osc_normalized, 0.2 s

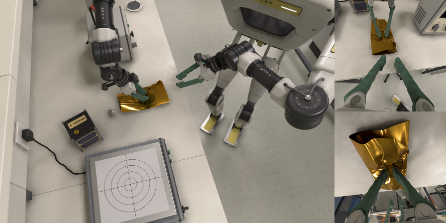R 507 -323 23, -30 27 -91, -68 -74 0, 17. L 383 -206 68, 38 -66 -64, -87 -50 0, 26. Camera 961 98 951, -41 -27 -87, -52 85 -2

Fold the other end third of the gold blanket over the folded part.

[-0.018, -0.025, 0.102, -0.011, -0.007, -0.001, 0.68, 0.000, 0.000, 0.000, 0.000, 0.000, 0.000, 0.58]
